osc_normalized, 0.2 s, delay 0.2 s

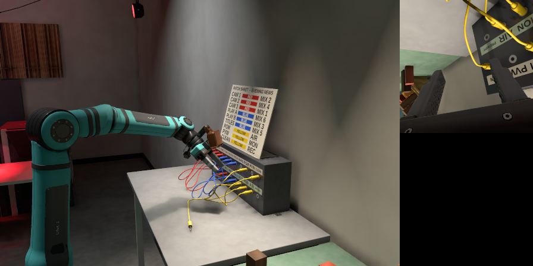R 658 301 197, 62 -39 -68, 54 84 1, 60. Camera 386 -944 604, 15 97 -20, 99 -16 -1

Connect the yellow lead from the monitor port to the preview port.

[-0.188, -0.100, -0.208, -0.002, 0.002, -0.403, -0.09]
